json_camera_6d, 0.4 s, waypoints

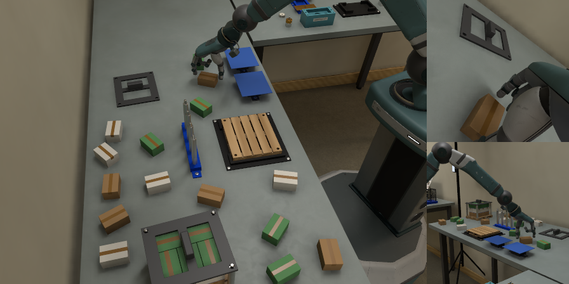R -18 -225 1222, 1 68 74, -95 -21 21, 49, tips 15 3 125, 16 91 126, 6 44 74. Base. Camera 769, -1 -69 -72
{"arm": {"position": [-0.018, -0.225, 1.222], "rotation": [-0.302, 0.706, -0.641, -0.953, -0.214, 0.213], "gripper": 0.049, "thumb": [0.015, 0.003, 0.125], "index": [0.016, 0.091, 0.126], "middle": [0.006, 0.044, 0.074]}, "base": [0.000, 0.000, 0.000]}

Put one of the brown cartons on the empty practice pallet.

{"arm": {"position": [-0.018, -0.216, 1.232], "rotation": [-0.300, 0.703, -0.645, -0.954, -0.215, 0.210], "gripper": 0.044, "thumb": [0.015, 0.006, 0.125], "index": [0.016, 0.086, 0.126], "middle": [0.006, 0.043, 0.075]}, "base": [0.000, 0.000, 0.000]}
